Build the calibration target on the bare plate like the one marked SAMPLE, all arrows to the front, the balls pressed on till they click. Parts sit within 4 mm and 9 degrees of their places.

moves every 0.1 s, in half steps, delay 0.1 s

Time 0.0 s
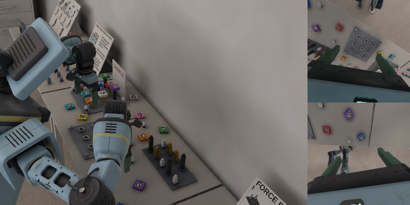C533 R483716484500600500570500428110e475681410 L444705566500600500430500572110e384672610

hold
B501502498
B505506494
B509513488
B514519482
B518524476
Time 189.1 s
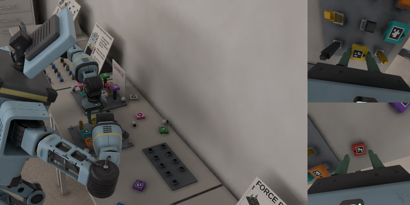C533 R467766536500600500535500406058e475713460 L445766609500600500412500452043e401694670

hold
L500502500
hold
hold
L500504500500500500514
L500504500500500500512
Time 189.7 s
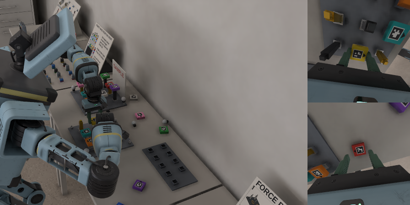C533 R467766536500600500535500406058e475713460 L445766609500600500412500452043e401694670

hold
hold
L500498500
hold
hold
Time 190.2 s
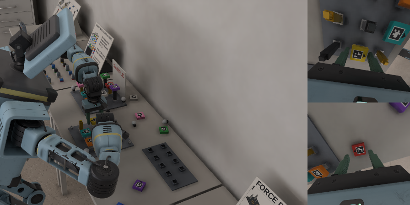C533 R467766536500600500535500406058e475713460 L445766609500600500412500452055e401694670

hold
L500494500
L500484500
L500470500
L500456500
L500442500
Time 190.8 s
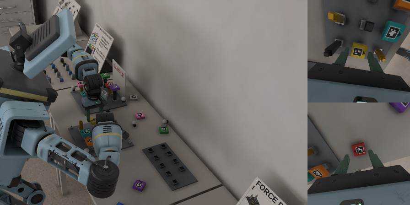C533 R467766536500600500535500406058e475713460 L445761609500600500412500452055e401692670

L504434501500500500503e493460500
L523442512494504498500
L547454528489506494494
L564478541483508492500
L576494545478512489500
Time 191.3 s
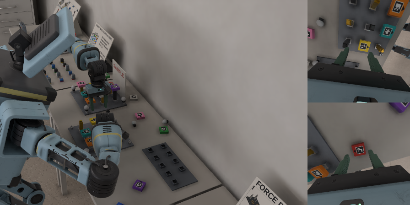C533 R467766536500600500535500406058e474712460 L452747613503600495411500455052e398685671

L581504546476514489494
L582504547476512489500
L582504547476512489496
L584506545476512489500
L580510543477512490497
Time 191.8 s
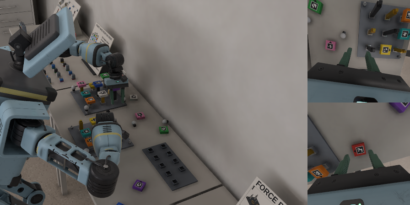C533 R467766536500600500535500406058e474712460 L474747626510595471406499466042e398695673

L574516535479512492496
L561532519485508494500
L546548499492504497500
L528554483
L514552475
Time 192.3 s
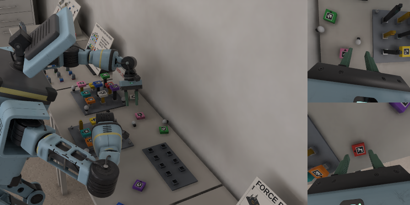C533 R467766536500600500535500406058e474712460 L491756631512589456404499473038e407704663

L508550476
L506544479
L504530485
L503518492
L502508497498500499500
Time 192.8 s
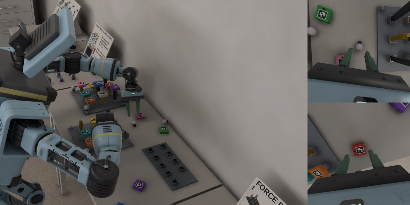C533 R467766536500600500535500406058e474712460 L492767626512589457404500473038e409711658

hold
L500500500
hold
hold
L500504497
L500510493
